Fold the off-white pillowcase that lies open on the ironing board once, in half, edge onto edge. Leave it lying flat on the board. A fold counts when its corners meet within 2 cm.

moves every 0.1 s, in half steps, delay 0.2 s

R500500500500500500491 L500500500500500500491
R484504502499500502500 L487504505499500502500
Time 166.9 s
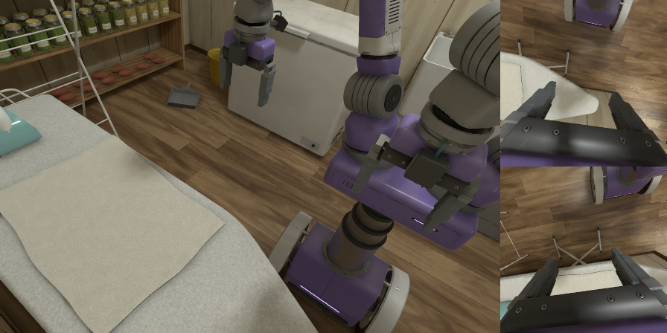C545 R505590392500600500582500443094e568516430 L561581312500600500582500443094e632522334

R460508502495500504476 L468510512495502504476
R432516504491502506500 L444518522491502506500
R406522506486502510483 L425526531486502510464
R395524506483502510500 L414532534483502510500
R392524506484504513489 L413534535483502510482
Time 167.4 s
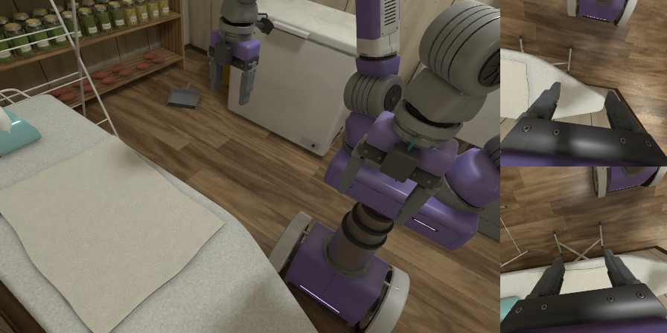C545 R495592393497600495582500442063e564517428 L552584315497600495582500443071e628524335

R392528506484504513500 L413536535484502513500
R392530506484502513492 L414536534484504513492
R392532509483502515500 L414540534484504513500
R393536507483504515495 L414546534483502515495
R396542507481504514500 L417552533481502514500
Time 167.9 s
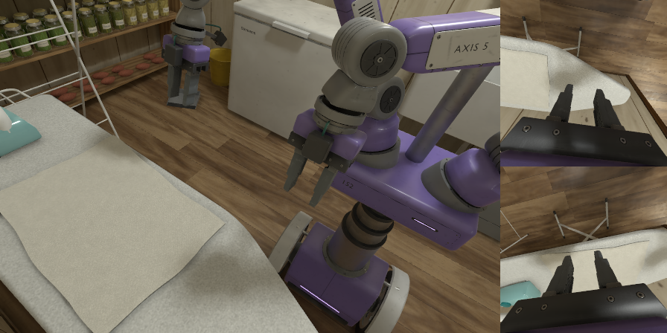C545 R466600394486597480581500441038e547523419 L529593324486597480580500440038e613530343

R399544506480502515500 L419556534481504514500
R402550506482502516500 L423562532482504516500
R405554505482504516500 L425566531482504516500
R413556504480504515500 L430570528483504515500
R419558505481504514500 L436572527483504515500
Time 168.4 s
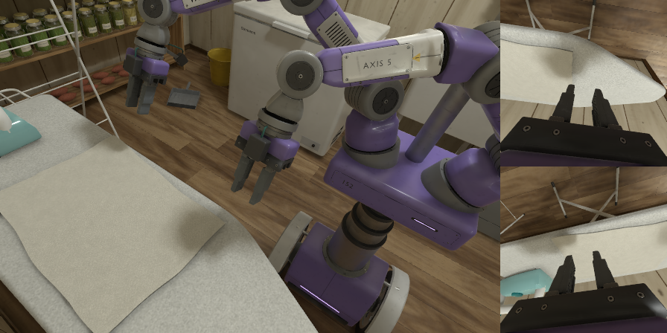C545 R439612396473590465579500439033e529538417 L507609333473590465579500438033e598542354

R436548505485502512500 L449560521487502513500
R457534502490502510500 L467542514490502508500
R477516499493502507500 L482522505494500505500
L494508501
hold
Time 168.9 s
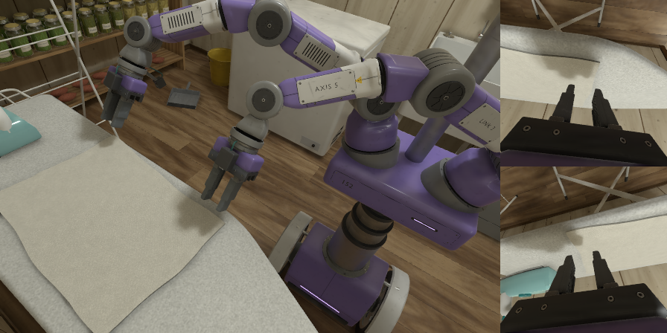C545 R422624397463581455577500437033e517557420 L493624339464581455577499437033e588557364

R500500500
hold
hold
R501506498498500503500 L500504500496500502500
R501512498492500509500 L500512500490500508500
R502520501483500515500 L502522501482500516500
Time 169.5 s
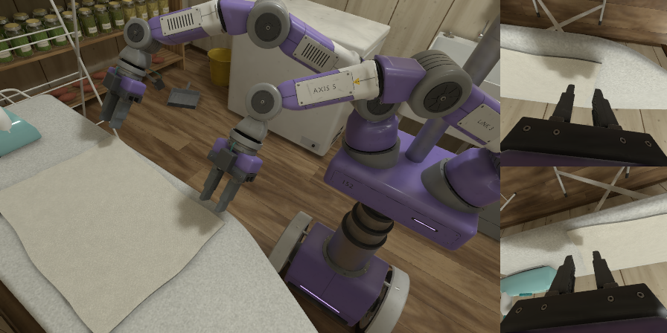C545 R421624397462580454577500437033e516559421 L493624339463581454578500437033e587558365

R501528503475500519500 L502528501474500521500
R502532501470498523500 L502532504471500524500
R500532500471498524500 L501534503471500524500
R499526502477500520500 L502526501475500519500
R500520500483500515500 L502518501483500515500
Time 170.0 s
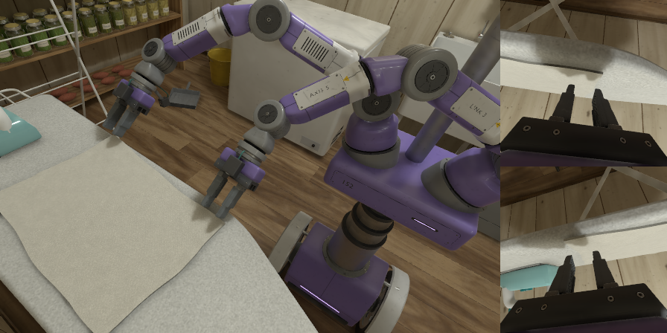C545 R422631397451563439578500437033e517560430 L493631339450562440577500437033e588559378

R500510500489500509500 L501510498490500510500
hold
hold
L500500500
hold
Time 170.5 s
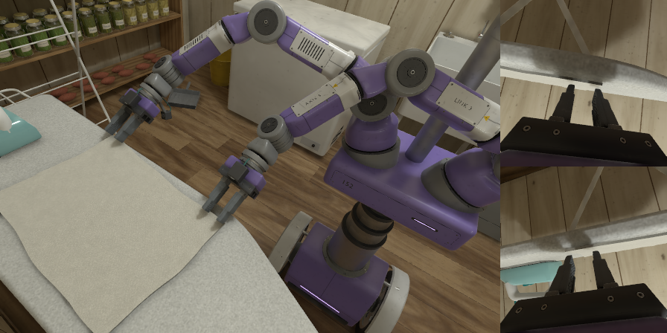C545 R422635397445550433578500437033e518566439 L493635339445550433577501437033e589568391

R502502501
R503504499 L500504500498500499500
R503506499 L500506500
R501510498 L500510500e497500491
R500512500 L500512500
R500510500 L500512500
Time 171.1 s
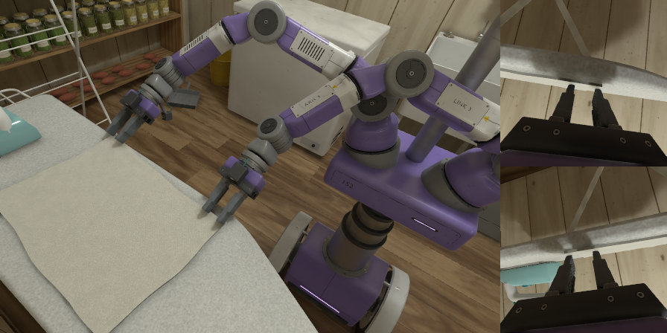C545 R422636397446550433578500437033e518566439 L493635339445550433577500437033e589568391

R500510500500500500497 L501512503501500498497
R500516500500500500496 L499516502501500498500
R500500500500500500508 L500500500500500500500
L500500500
L498502499501500498500
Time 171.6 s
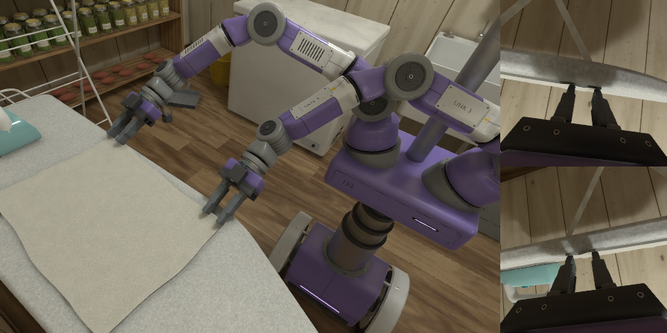C545 R422637397445549432578500437029e517568440 L493637339445549432577500437031e588569390

L500502500
hold
hold
R500504500 L500504500501500498503
R500506500503500499490 L500506500501500498490
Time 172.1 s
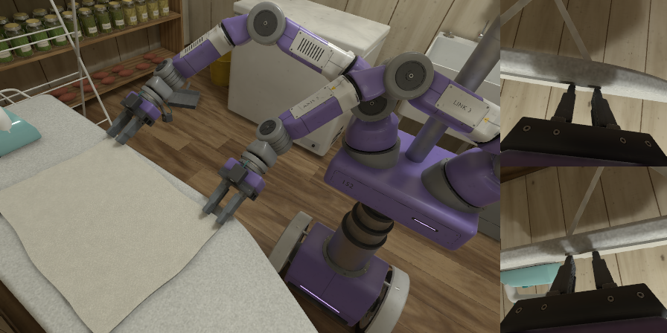C545 R422636397445550433578500437031e517567440 L493636339445550433577500437030e588568390

R500506500503500499490 L500506500500500500490
R500506500501500498490 L499506502500500500490
L499506502501500498490
L500506500501500498503
hold
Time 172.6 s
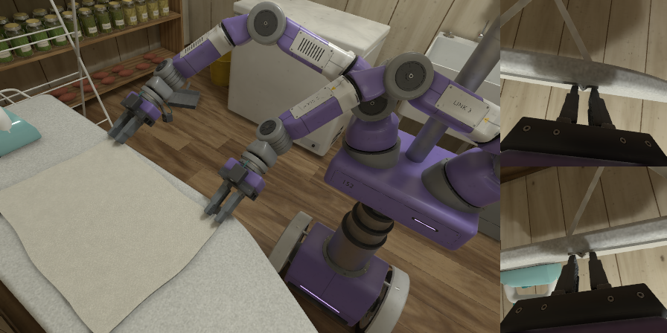C545 R422637397446550433578500437021e517567440 L493637339445549433577500437021e588569390

R497506501500500500490 L500506500501500498493
R499506502500500500490 L499506502
R501506498500500500496 L497506501500500500490
R502506497 L496506502500500500492
R505506496501500498494 L495506504501500498493
